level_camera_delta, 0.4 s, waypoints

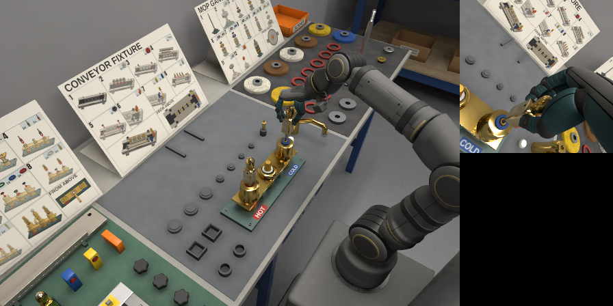R 149 591 691, 0 100 0, -80 0 60, 19, tips 13 23 104, 21 54 105, 6 55 105. Base. Camera 779, 0 72 69, 100 1 0

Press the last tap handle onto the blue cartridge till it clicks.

R499506500501500498485t504532486i496482493m499484493 B500500500
